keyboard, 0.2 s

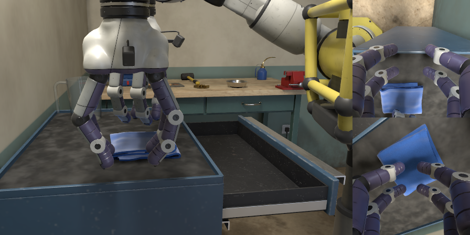R -90 188 797, 0 100 0, -34 0 -94, 25, tips 29 -26 234, 29 25 234, -29 26 233, -29 -25 233. L -86 206 577, 0 100 0, -99 0 -16, 60, tips 29 43 235, 29 -43 235, -29 -43 234, -29 43 235. Camera 1242, 0 24 97, 100 0 0

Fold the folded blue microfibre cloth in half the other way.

R> d1 f1 s11 q8 z4 L> d2 r1 s3 x1
